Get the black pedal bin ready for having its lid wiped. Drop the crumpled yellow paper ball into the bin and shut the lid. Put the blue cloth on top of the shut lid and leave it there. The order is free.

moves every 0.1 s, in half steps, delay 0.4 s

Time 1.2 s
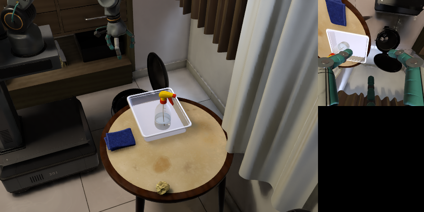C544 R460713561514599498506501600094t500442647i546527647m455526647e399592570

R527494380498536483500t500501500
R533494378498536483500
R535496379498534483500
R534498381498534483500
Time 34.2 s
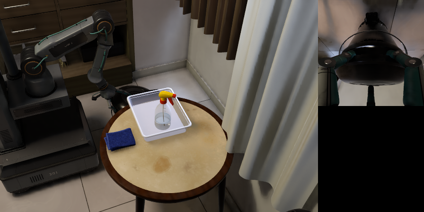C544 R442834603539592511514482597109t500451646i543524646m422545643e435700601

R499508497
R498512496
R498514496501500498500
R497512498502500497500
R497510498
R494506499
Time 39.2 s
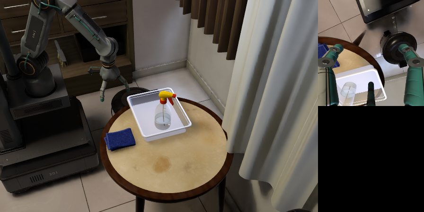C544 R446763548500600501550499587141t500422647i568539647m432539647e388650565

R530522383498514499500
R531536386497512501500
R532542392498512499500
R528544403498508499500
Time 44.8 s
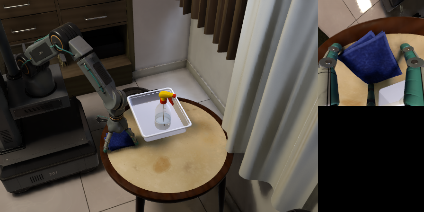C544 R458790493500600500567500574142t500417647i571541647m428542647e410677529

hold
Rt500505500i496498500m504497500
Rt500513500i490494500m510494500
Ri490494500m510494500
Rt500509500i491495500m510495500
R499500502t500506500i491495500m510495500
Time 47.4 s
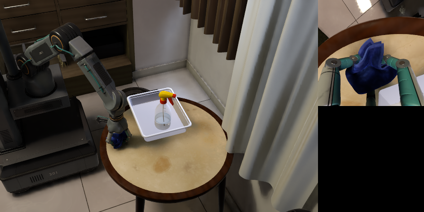C544 R458791493500600500567500574032t500469644i518510643m483510642e410677529

Ri501500501
Rt500499501i501501501m499501501
Ri502501501m499501501
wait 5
Rm499501501
hold
hold
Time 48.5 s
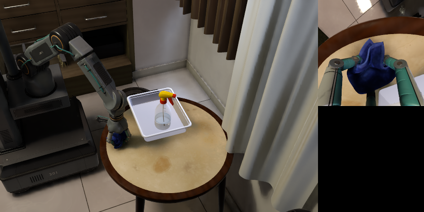C544 R458791493500600500567500574032t500471646i519511645m482511646e410677529

hold
hold
hold
hold
hold
hold
hold
R500500500
hold
Ri501500501
Rm499500500
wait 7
Rt500502500i497498499m504498499
Rt500506499i492496497m508495497
Rt500510497i488493494m513493494
Rt500510497i488493494m512493494
R499500502i490494495
Rt500506498i491495496m508496496
Rt500506498m509496496
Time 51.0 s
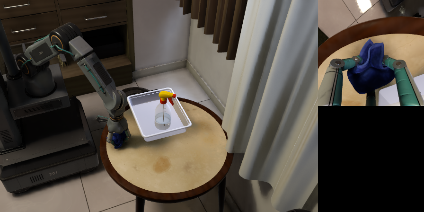C544 R458791493500600500567500574024t500474645i515509645m486508645e410677529

Ri491495496
Rt500506498
hold
R499494502
R498484503t500507498
R498470503i491495496m509496496
R498454503i490495496m509496496
R497442505t500506498m510495496
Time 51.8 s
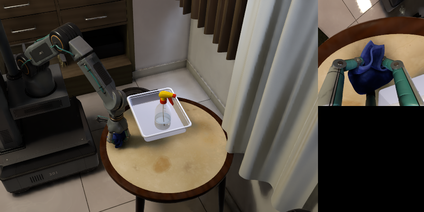C544 R458791493500600500567500574016t500479645i512507644m488506644e410677529

R498436508i490495495
R498434515t500507498m511495495
R497436521500498500500i489495495
R494440527500496500500t500507497
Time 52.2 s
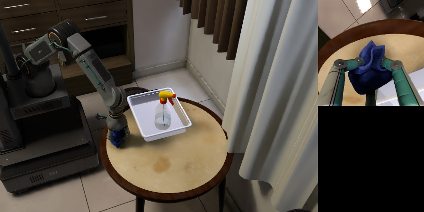C544 R458785494500600500567500574014t500480645i511506644m489505644e408675530

R491444532t500507497m511495495
R488450532500496500500t500508497m512495494
R490462529i489494494
R493474521500496500500
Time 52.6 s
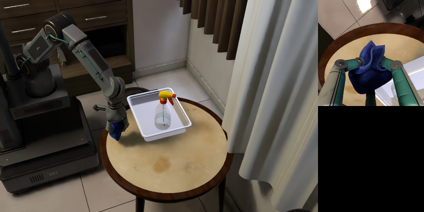C544 R457774497500600500567500574014t500481645i511506645m489505644e404669534

R497486512i488494494
R499494506
R501498503502500501500
hold
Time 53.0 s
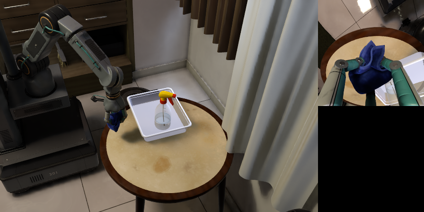C544 R456766502500600500565500576013t500481645i511506645m489505645e400663539

hold
hold
hold
hold
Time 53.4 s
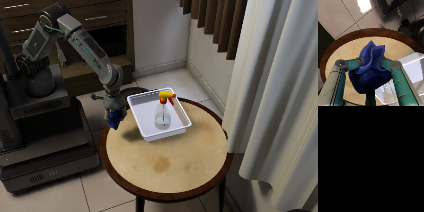C544 R455765503500600500565500576013t500481645i511505645m489505645e399662541

hold
R495496513
R491492527498498499500
R490484545498496499500
R487482559500496500500
R485480579500494500500
R483480594500494500500
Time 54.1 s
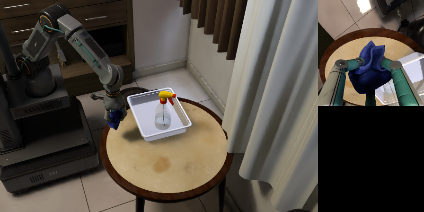C544 R455765503500600501565500576013t500481645i511505645m489505645e399662541

R486482605500492500500
R488486609502492501500
R495492610502492501500
R497494609502492501500
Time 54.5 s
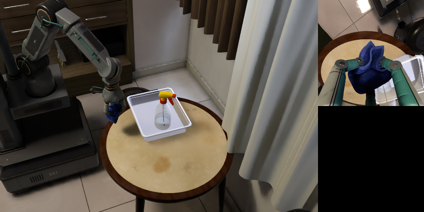C544 R454763511500600500563500578013t500481645i511505645m489505645e396657547

R500498608500492500500
R497502609500492500500
R503508608502492501500m513495494
R508512606502492501500
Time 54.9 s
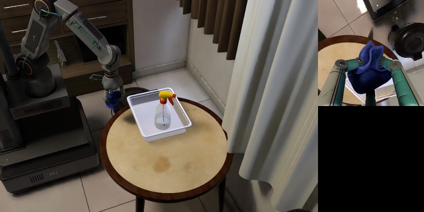C544 R451760532500600500559500581013t500481645i511506645m489505645e391652557

R512518604502494501500
R512522604500494500500
R516524601501494498500t500508497
R520524601503492499500
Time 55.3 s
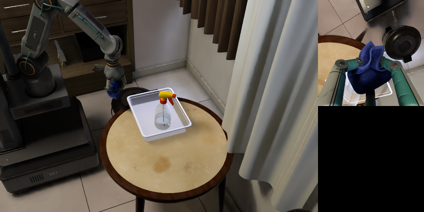C544 R452761551500600499555500584013t500481645i511506645m488504645e390650565

R523528601503492499500
R523532601502492501500
R522540598500492500500
R525546593500492500500
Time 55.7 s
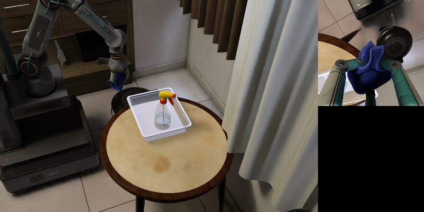C544 R454764570500600499552501586013t500481645i511506645m488504645e393652573

R527556582501494498500i488493493
R527566573503494499500
R523576564503494499500
R522582559503494499500
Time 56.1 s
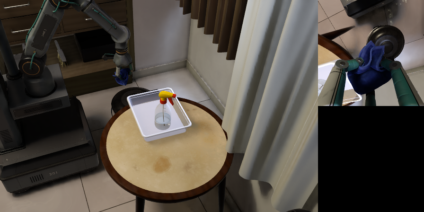C544 R458770588500600499548501588013t500482645i511506645m488504645e400655581

R520588550501494498500
R517592542
R513596533500496500500
R511598525500496500500
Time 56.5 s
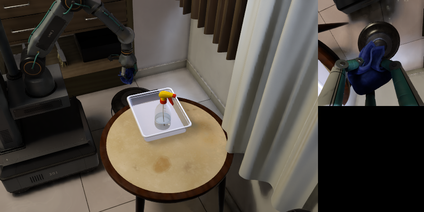C544 R463782601500600500544500590013t500482645i510506645m488504645e409663589

R511604520
R511608518501498498500
R508600514501498498500
R505586507
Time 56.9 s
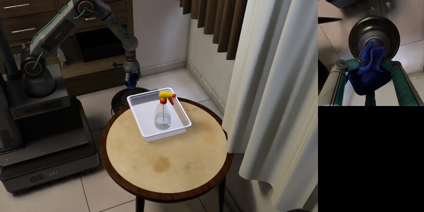C544 R466798609500600500542500591013t500482645i510506645m488504645e419674595

R502562504501498498500
R502542501
R500520500
hold
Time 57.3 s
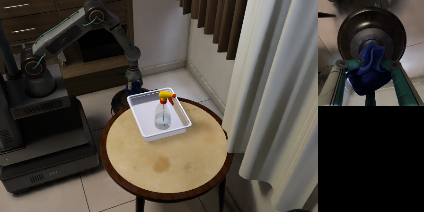C544 R468817613499600500540501591013t500482645i510506645m488504645e428688600

hold
hold
hold
hold
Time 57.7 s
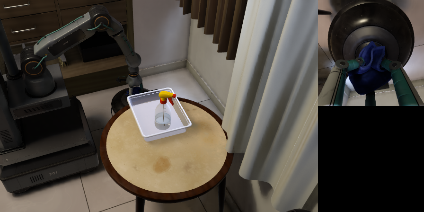C544 R469826613500600500540500592013t500482645i510506645m488504645e432695601

R501498498
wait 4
R498498499
R497500501
R496504500
R496506500
R498506499
R498506499
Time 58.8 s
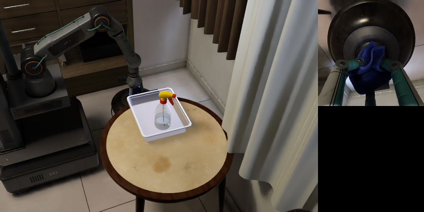C544 R469826613500600500540500592013t500482645i510506645m488504645e432695601

R498506499
R498506499
R500504500
R501504498
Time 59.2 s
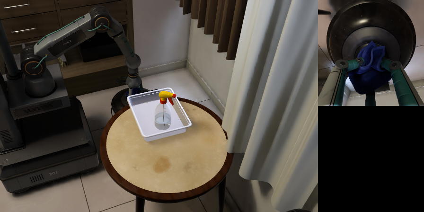C544 R468828613500600500540500592013t500482645i510506645m488504645e432695602

hold
R499502497
R498502499
R498502499
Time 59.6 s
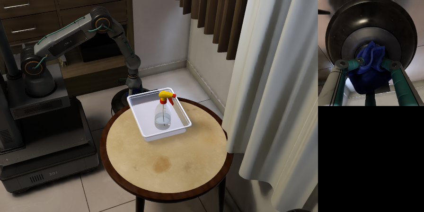C544 R468829613500600500540500592013t500482645i510506645m488504645e433696602

hold
hold
Ri489494494m513496494
Rt500492504i505502503m498504503
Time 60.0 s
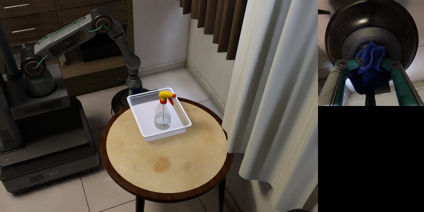C544 R468830613500600500540500592013t500482645i510506645m488504645e433697602

Rt500460507i536521508m466523508
Rt500444503i552530504m450532503
Rt500446496i551530497m450530497
Rt500460489i537521490m468519493
Rt500474488i518510493m485509495
Rt500491496i506503498
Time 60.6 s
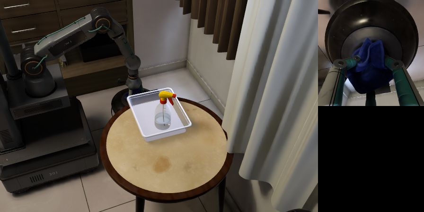C544 R468829613500600500540500592055t500461652i529517653m471516652e433697602

Rt500504503i499500501
Rt500509505i498499501
Rt500509504
hold
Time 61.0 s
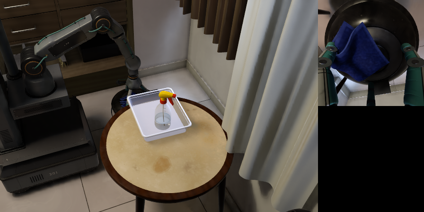C544 R468830613500600500540500592142t500408641i573542646m430540647e433697602

hold
hold
hold
hold
hold
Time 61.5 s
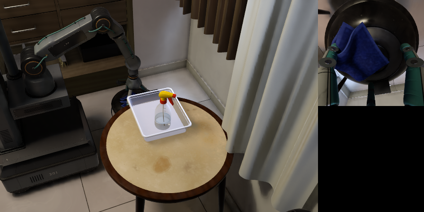C544 R468830613500600500540500592142t500418647i571541647m430541647e433697602

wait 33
R501494498
R501490498
R500484500
R500478500
R498472499
R499468497
R499462495
R499456495
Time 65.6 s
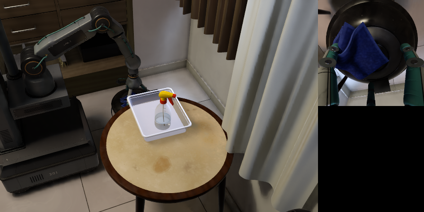C544 R468828613500600500540500592142t500418647i571541647m430541647e433696601

R498446496
R497438498
R495428501
R492420502
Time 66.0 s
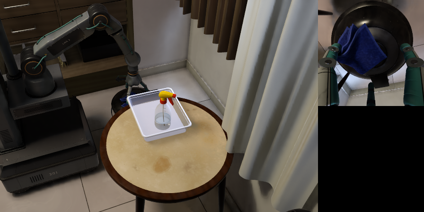C544 R468824612500600500540500592142t500418647i571541647m430541647e431692601

R487412502
R485404503
R477402503
R475400504
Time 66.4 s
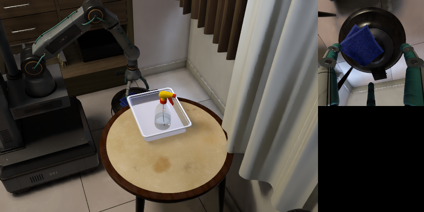C544 R467812612500600500540500592142t500418647i571541647m430541647e426684599

R474406501
R475414499
R479426500
R484440500
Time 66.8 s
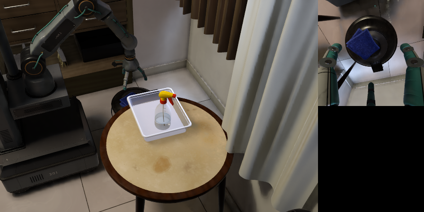C544 R464795613501600500540500592142t500418647i571541647m430541647e418673597

R490462501
R496482500
hold
hold
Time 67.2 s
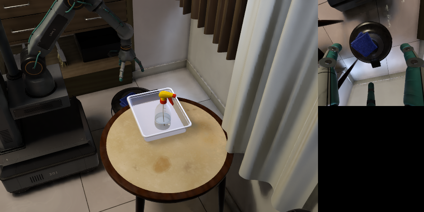C544 R460780613501600500540500592142t500418647i571541647m430541647e407663595

hold
hold
hold
hold
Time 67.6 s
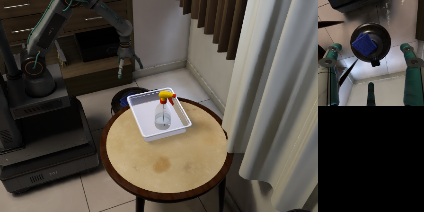C544 R459777613500600500540500592142t500418647i571541647m430541647e404661594

hold
hold
hold
hold
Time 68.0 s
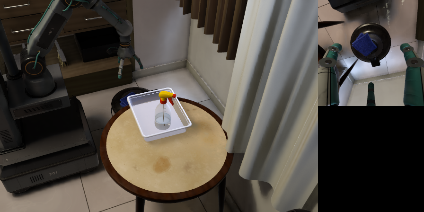C544 R460777613500600500540500592142t500418647i571541647m430541647e405661594

hold
hold
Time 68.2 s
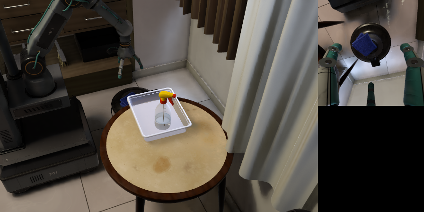C544 R460777613500600500540500592142t500418647i571541647m430541647e405661594

hold
hold
hold
hold
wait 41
done
